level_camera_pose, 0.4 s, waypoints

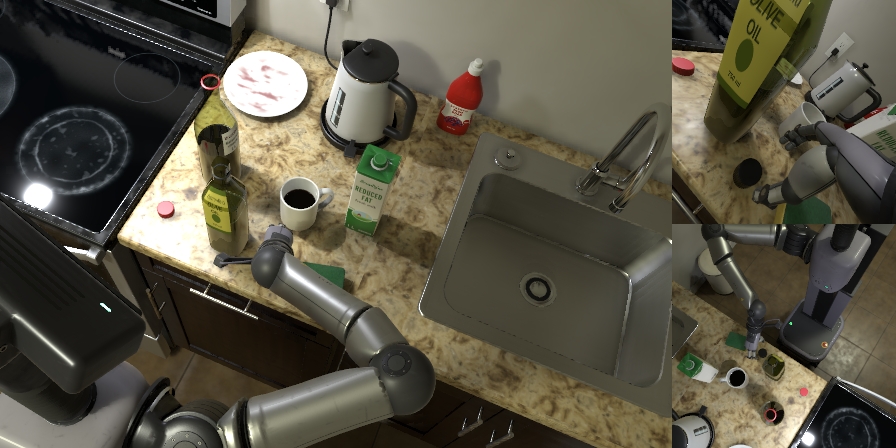R -29 1097 516, -16 99 4, 26 0 97, 62, tips 13 2 105, 20 76 105, 5 77 105, -8 34 56. Camera 2091, 8 88 47, 100 -9 0
R493774379484599504526500597062t500500500i500500500m500500500r500500500

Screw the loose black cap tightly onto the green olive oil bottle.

R492783379483598504526500597062t500501500i500499500
